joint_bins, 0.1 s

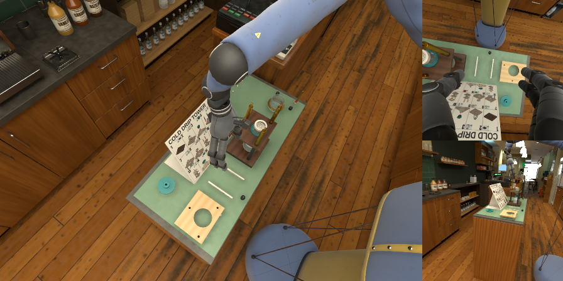R joints 112 17 -117 99 -68 38 76, 674 12 1229, -35 5 -94, -7 99 8, 117, tips 0 -71 177, 15 69 179, -15 69 179. Torso joints 927. Base. Camera 583 354 1910, 21 -43 -88, -83 -56 8

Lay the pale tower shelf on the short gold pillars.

130 122 125 130 132 123 122 206 128 132 127 128 124 127 128 124 127 129 128 128 128
